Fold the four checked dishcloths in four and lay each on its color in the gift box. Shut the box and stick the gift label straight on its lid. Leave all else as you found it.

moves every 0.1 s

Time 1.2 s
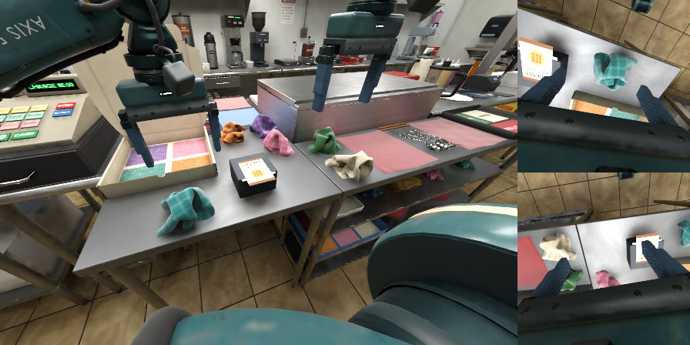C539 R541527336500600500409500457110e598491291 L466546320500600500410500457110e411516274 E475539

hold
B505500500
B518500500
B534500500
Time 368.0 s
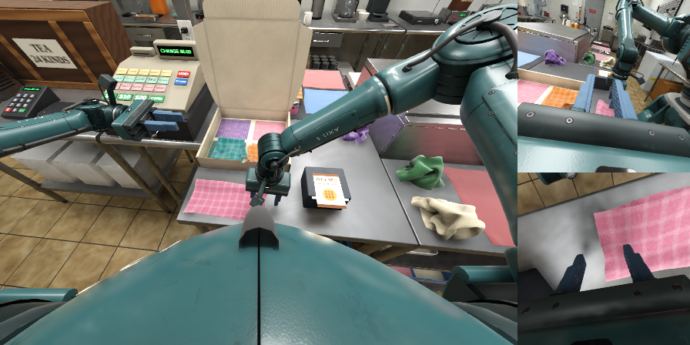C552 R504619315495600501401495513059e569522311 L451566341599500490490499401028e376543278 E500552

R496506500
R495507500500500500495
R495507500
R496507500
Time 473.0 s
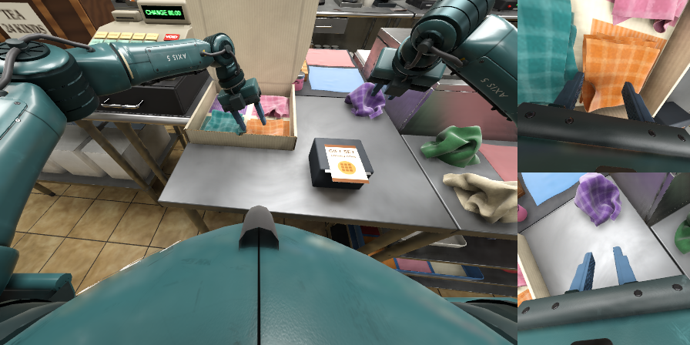C552 R581557359528577557590500456030e618545283 L496588365537593496592463492060e426529313 E500552

hold
hold
L500502501
L500505501
L500506500
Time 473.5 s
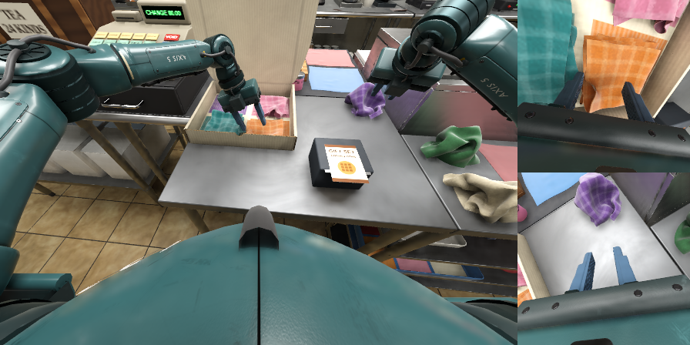C552 R581557359528577557590500456030e618545283 L496588366537593496592463491060e426530313 E500552

L499506500
hold
hold
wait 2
L499501497
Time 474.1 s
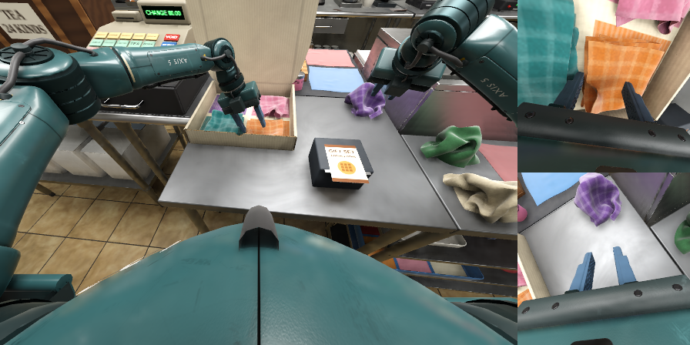C552 R581557359528577557590500456030e618545283 L496590366537593496592463491059e426531313 E500552

L498501495
L498501494
L498501495
L498501495
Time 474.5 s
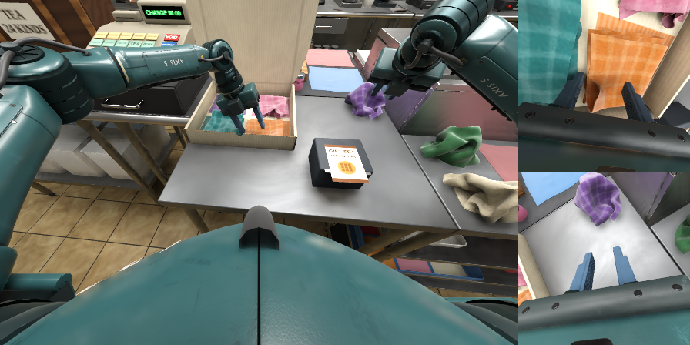C552 R581557359528577557590500456030e618545283 L495590363537593496592463491059e423530312 E500552

L498501496
L498501496
L498501496
L498501497
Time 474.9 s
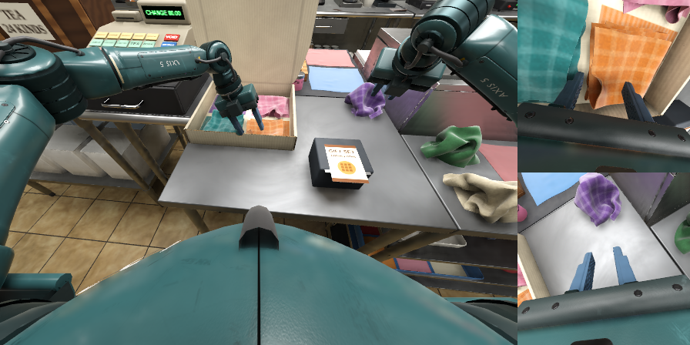C552 R581557359528577557590500456030e618545283 L495590362537593496592463491059e421530312 E500552

hold
hold
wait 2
L498501499
L496500498
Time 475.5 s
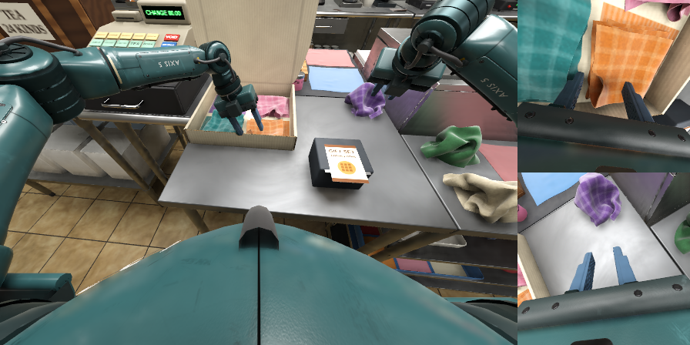C552 R581557359528577557590500456030e618545283 L494590361537593496592463491059e421530311 E500552

L495500498
L495500499
L495500499
L496500499
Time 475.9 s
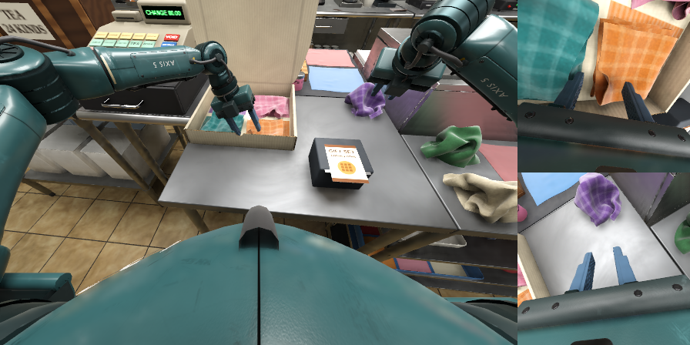C552 R581557359528577557590500456030e618545283 L492590360537593496592463491059e419529311 E500552

hold
hold
L500501500
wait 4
L501493500
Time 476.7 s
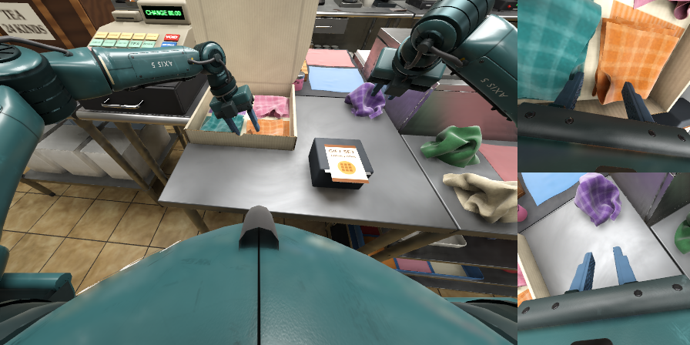C552 R581557359528577557590500456030e618545283 L491590360537593496592463491059e418529311 E500552

L503485500500500499481
L500479499
L495478497500500499500
L493478496500500499500
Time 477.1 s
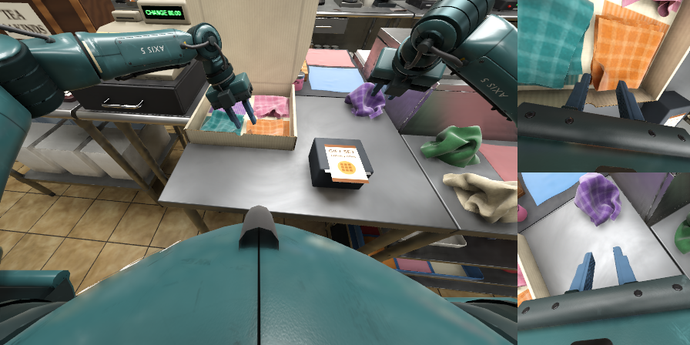C552 R581557359528577557590500456030e618545283 L491582360538592496592462491040e417526310 E500552

L493479496500500498500
L493479496e492488495
L493478497500500499500
L494478496500500499500
